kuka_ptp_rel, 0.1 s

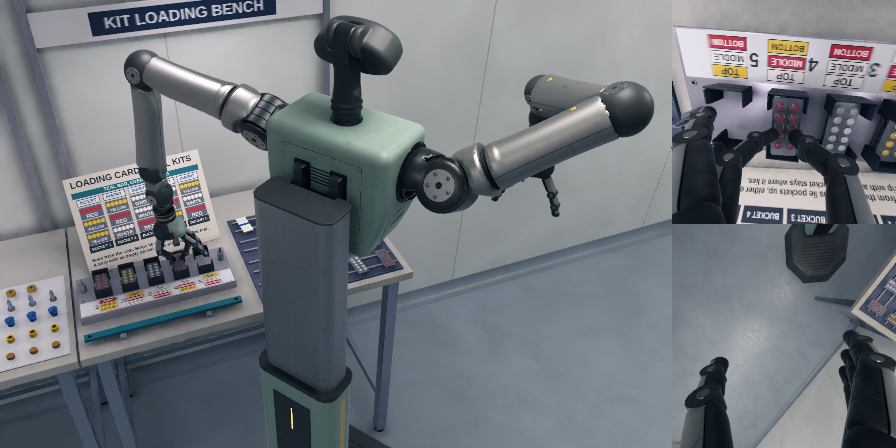R joints -27 128 32 129 -67 25 64, 411 -314 399, 0 0 -100, 0 100 0, 126, tips 0 -75 145, 23 74 147, 0 74 147, -23 74 147. L joints 27 108 -123 109 8 -1 46, 11 572 74, 6 -4 -100, -83 56 -7, 10, tips 0 14 145, 23 -81 144, 0 -14 147, -23 -78 145. Torso joints 943. Base. Camera -956 -644 1312, 67 44 -60, 56 -83 1

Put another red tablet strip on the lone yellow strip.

L: PTP_REL {A1 0.08, A2 -1.10, A3 -0.62, A4 -0.80, A5 0.71, A6 -0.19, A7 0.38}
L: GRIP(0.0)
